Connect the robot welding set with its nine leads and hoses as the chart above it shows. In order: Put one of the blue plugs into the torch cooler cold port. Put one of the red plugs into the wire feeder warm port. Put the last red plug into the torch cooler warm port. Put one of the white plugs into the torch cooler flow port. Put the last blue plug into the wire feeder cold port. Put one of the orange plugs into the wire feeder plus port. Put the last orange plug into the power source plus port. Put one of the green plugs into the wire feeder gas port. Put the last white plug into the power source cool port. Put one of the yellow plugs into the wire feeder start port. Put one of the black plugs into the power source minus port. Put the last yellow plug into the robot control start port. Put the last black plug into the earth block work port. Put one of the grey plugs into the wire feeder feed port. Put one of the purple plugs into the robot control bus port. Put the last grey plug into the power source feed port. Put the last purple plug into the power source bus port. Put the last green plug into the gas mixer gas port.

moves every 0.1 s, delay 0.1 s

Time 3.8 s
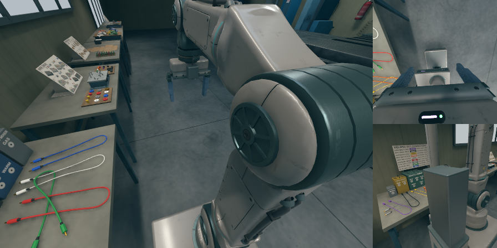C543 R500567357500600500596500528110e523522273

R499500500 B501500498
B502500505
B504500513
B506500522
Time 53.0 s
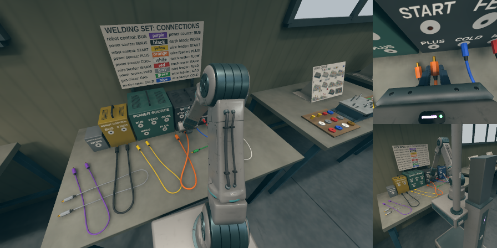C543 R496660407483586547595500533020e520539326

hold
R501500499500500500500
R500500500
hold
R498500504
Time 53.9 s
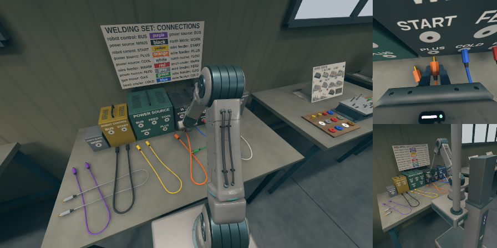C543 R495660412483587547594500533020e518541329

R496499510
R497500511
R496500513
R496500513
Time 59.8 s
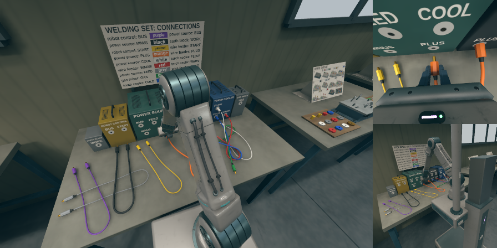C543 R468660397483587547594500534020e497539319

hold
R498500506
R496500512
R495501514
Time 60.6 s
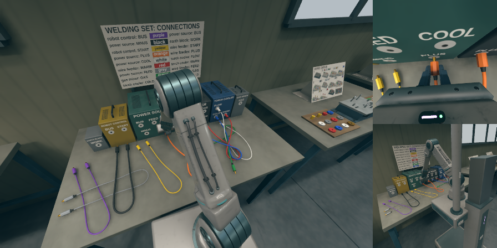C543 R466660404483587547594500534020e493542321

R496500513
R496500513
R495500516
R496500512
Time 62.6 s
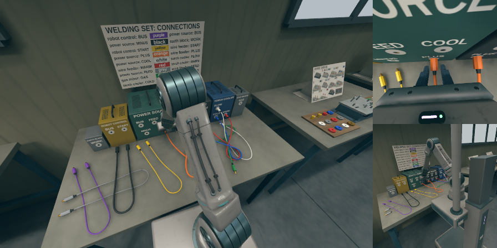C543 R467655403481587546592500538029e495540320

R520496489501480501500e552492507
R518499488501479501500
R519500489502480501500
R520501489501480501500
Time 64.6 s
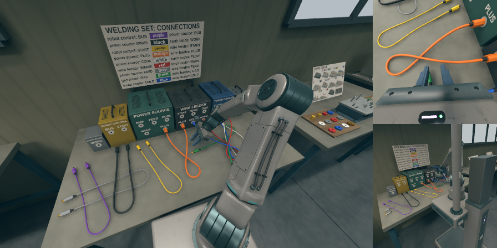C543 R509657377444581482470500595029e560548326

R515501491500486501500
R510501494500490500500
R505501497500494500500
hold
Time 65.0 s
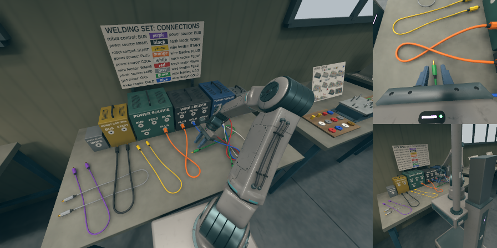C543 R513657374447581474456500590029e562550327

hold
hold
R499510499501500497500
R498520498502500495500
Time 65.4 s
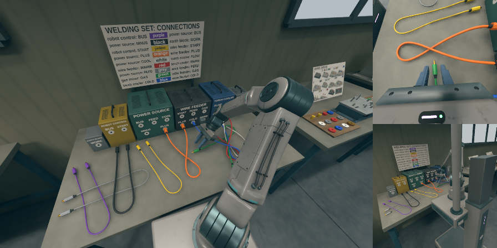C543 R514658374447581474455500589029e562550327

R497523498
R499521499
R501519500
R500516500
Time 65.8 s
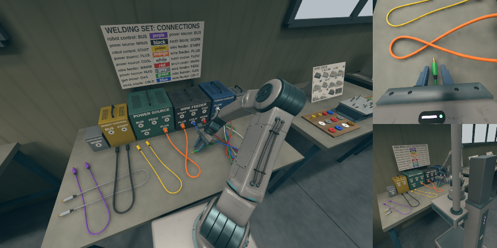C543 R513667374450583475455500589029e562553331

R499510500e497503505
Re496500502
hold
hold
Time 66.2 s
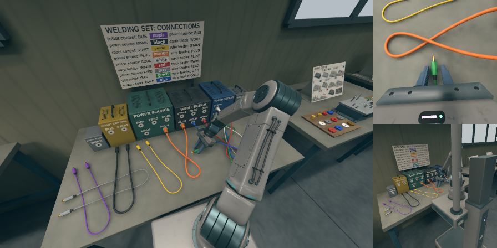C543 R513670374450583475455500589029e562555333

R500500500500500500471
hold
hold
hold
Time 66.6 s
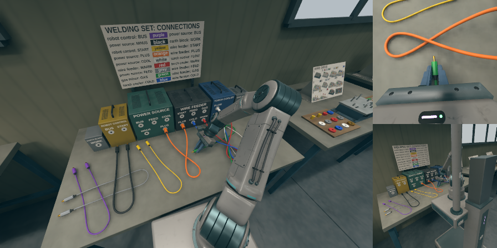C543 R513670374450583475455500589014e562555333

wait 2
R502493504500504499500
R504486509501510499500
R505478514501515500500
R506474517500518500500
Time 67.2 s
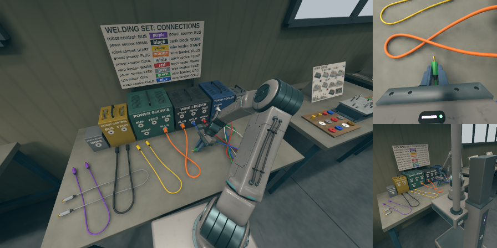C543 R514666376449584480463500593014e561551330

R507473519500520500500
R508474519500520500500
R508476518500520500500
R508479519500520499500
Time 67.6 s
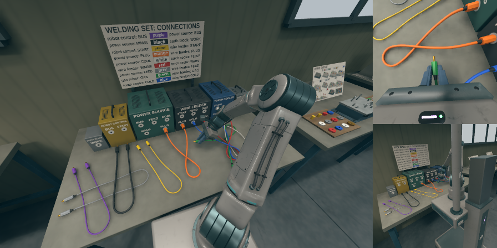C543 R517657383446584493487500599014e560546324

R508483519500520499500
R508485519500520499500
R509487519500520500500
R509489519500520499500
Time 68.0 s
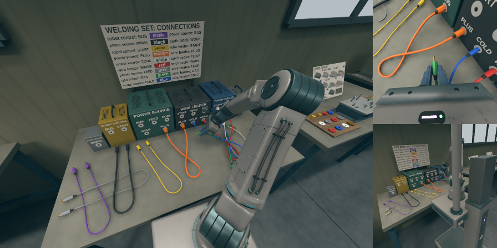C543 R520649391447584508516501599014e557542319

R509491518500520499500
R509492518500520499500
R509494518500520499500
R509495519500520499500
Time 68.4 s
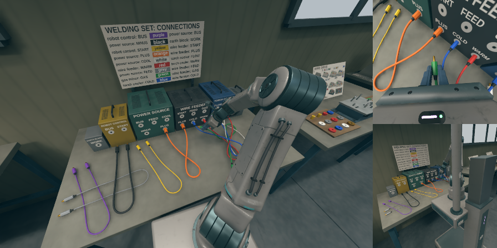C543 R524645398452585523543500590014e554539317

R509496519500520499500
R510496518500520500500
R510496518500520500500
R510496518500520499500
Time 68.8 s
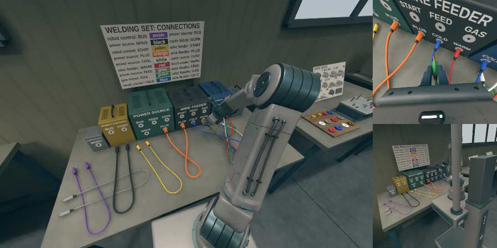C543 R528643406461585535567501574014e550537317

R510497518500520499500
R510497517500520499500
R509496517500519500500
R507496516500517500500
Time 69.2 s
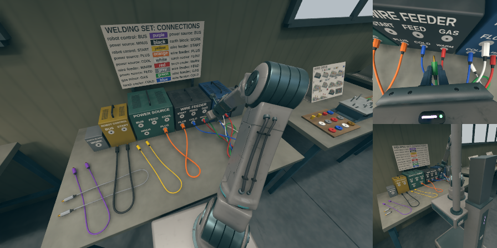C543 R532642413473585544586500551014e544537318

R504498515499513499500
R502499514500508499500
R500500509
R501499503500501500500
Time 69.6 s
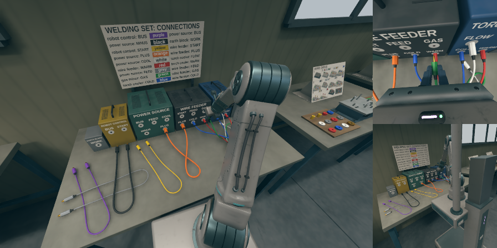C543 R534641420482586548594500534014e539537321

R500499500
hold
hold
hold
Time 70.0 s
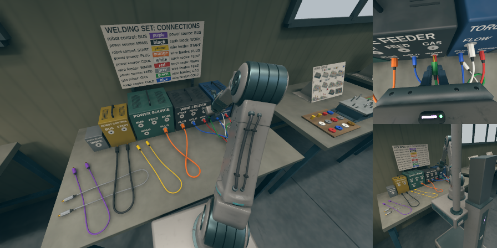C543 R534641421483586548594500533014e538537322

hold
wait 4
R499500502498500499500
R499500503495500499500
R499500504494500498500
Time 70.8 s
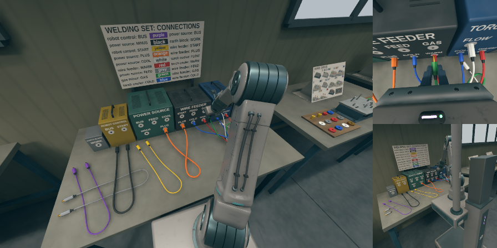C543 R534641421483586548594500533014e537538322

R499499504494500498500
R499499504494500498500
R499499504494500497500
R499499504494500497500
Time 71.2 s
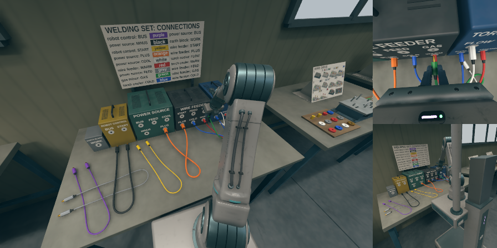C543 R533641422485590540594501534014e534539326

R499499504495501497500
R498500506496501498500
R497500509497500499500
R496500510
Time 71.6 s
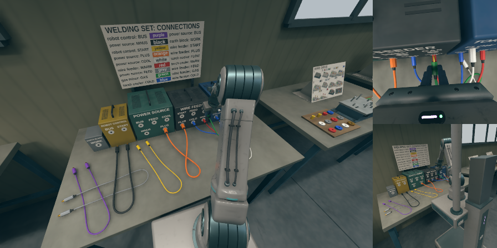C543 R533641425489594533594500533014e530542330

R496500511499500500500
R495499513
R494498517
R493497521
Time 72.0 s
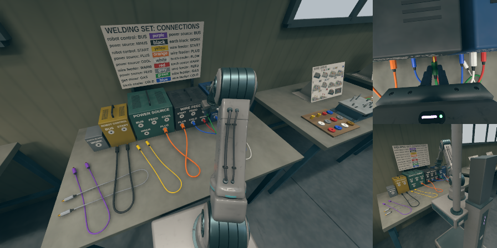C543 R532641427489595528594501533015e528545334

R492497520
R495501510
R500500500500500500500
hold
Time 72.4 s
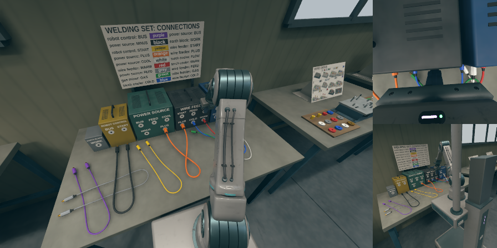C543 R530640432489595531594500533000e528546336

hold
hold
hold
hold
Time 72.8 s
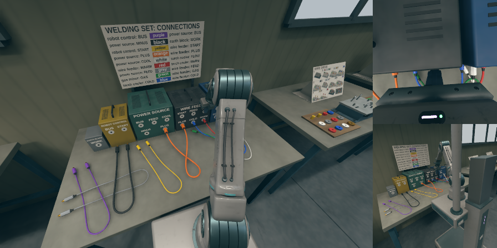C543 R530640432489595530594500533000e528546335

hold
R502500491
R505500482501500500500
R508500477
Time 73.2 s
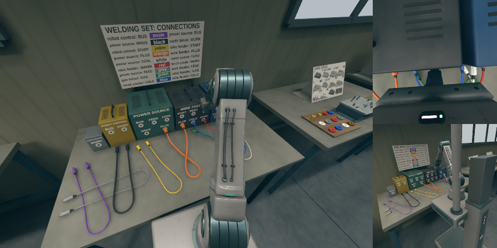C543 R530641430489595530594500533000e528545334

R509500478
R508501480
R506501483500499500500
R503500490
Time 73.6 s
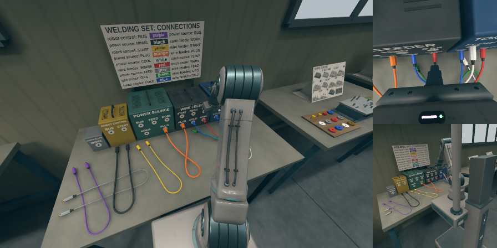C543 R534641421489594531594500533000e530540327

hold
R500500500
hold
hold
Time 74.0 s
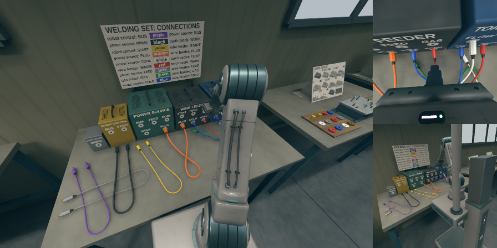C543 R535641419489594531594500534000e531539326

hold
R495502498500497498521
R490504495500493495500
R485505492499489492500
R483506491499487490500
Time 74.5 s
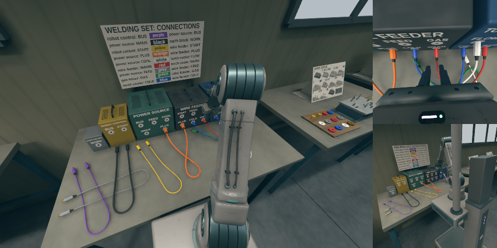C543 R532642418491595531592496540021e529539326

R482506492500486489500
R481507491500486489500
R482506491501487490500
R481506492501487490500
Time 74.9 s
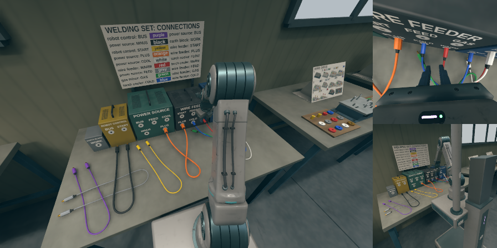C543 R524644414500596529580483557021e523538325

R481506492502487489500
R481506492503487489500
R480506492504487490500
R481506492504487490500
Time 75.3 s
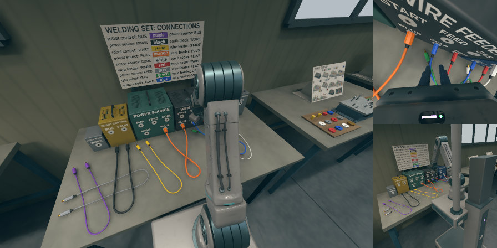C543 R517647411508594533564469570021e516537322

R481508493504487490500
R482510495504488490500
R486515500504490492500
R491519504503493495500
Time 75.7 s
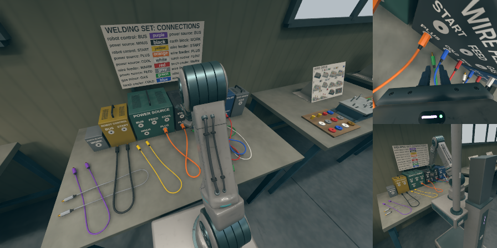C543 R509651408514590541546457578021e507537320

R497521507502496497500
R502519508
R502512505
R502504502
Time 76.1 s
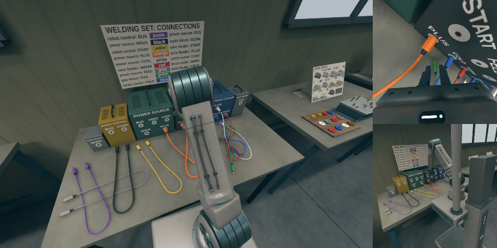C543 R508659411516589544540454579021e500542325

hold
hold
R501506503500499501500
R501512506501497501500
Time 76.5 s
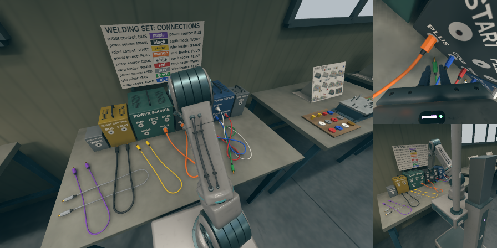C543 R508660412515589544540454579021e500542326

R502515507
R501513506
R502511505500499501500
R502511505
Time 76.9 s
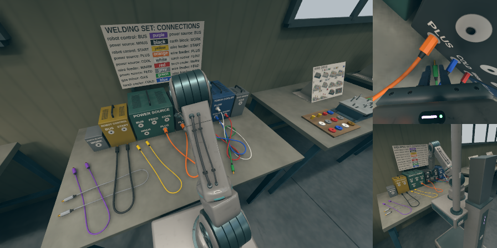C543 R509665414514588545538453580021e500545330

R503511505500500500500
R501509505
R500506503500500500500
R500502500499499502500
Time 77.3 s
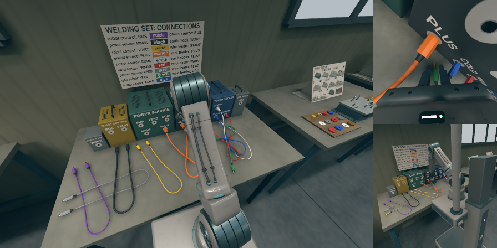C543 R509669416513588545538454580021e500548333

R499501494495497505500
R499500489492496508500
R502499486489494510500
R505498487489493511500
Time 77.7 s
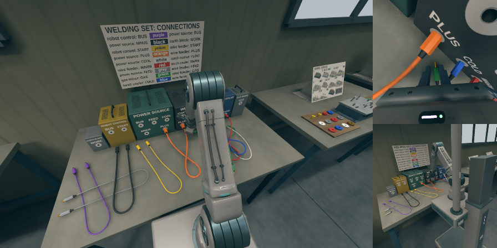C543 R509669412502593536537466586021e517546335

R505497492493495508500
R502498496497498504500
hold
R500500500
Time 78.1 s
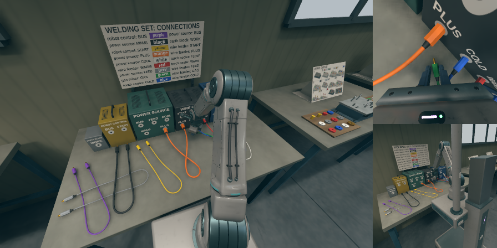C543 R510668410494595530536474590021e528546336

hold
hold
hold
hold
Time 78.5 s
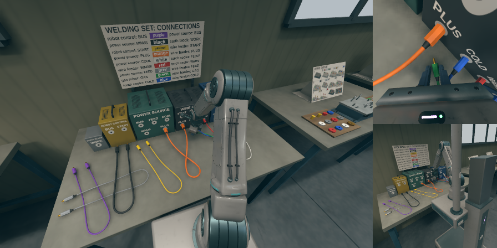C543 R510668410494595530536474590021e528546336

R502501499500497503500
R504502497500495505479
R505501498501496504500
R503501498
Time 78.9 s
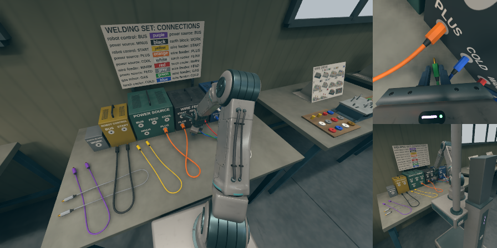C543 R511669410488595530533475591015e533547336

hold
hold
R501501499499500500500
hold
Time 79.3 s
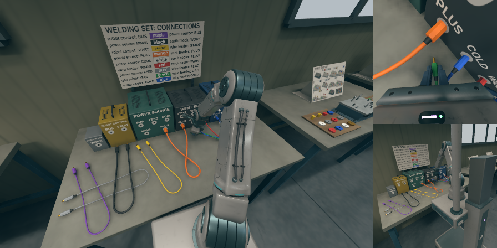C543 R511669410488594530532475591015e535547335

hold
R498502496497500505500
R495502493494499510500e529509503
R494502492492499514500e538513504
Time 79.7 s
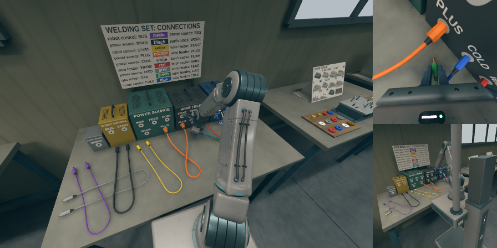C543 R511669409484595528533479592015e537548336

R492502492492499514500
R492502494492499514500
R493501495493500514510
R496501498495500509503
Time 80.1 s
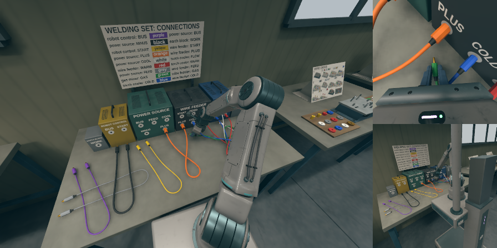C543 R507670406463591516535497594025e555555337

R499500499498500504500
R500501499500500503500
R503503499501500504500
R504503499
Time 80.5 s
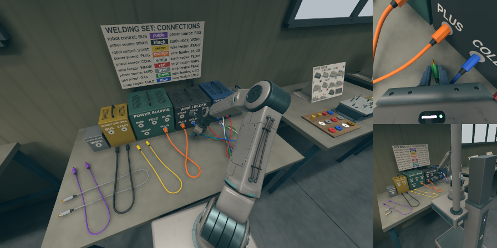C543 R507670406458590515535500594018e558557338

hold
hold
R500501500500500500491
R500501500500500500491
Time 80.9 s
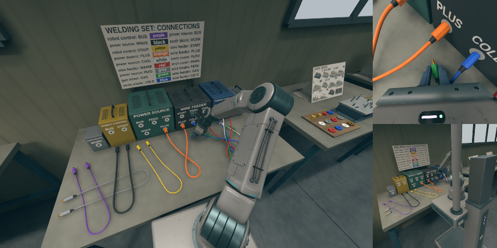C543 R508670406457589516535500594017e561558337

R500501500500500500493
R500501500500500500492
R500501500500500500493
hold
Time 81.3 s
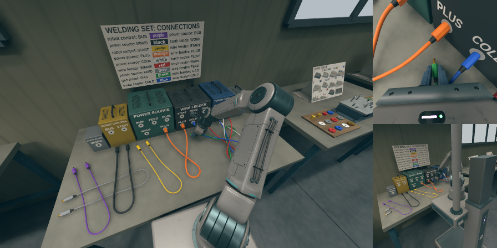C543 R508670406456589516534501594015e561559337

R500501500500501499500
hold
hold
R500501500500500500500
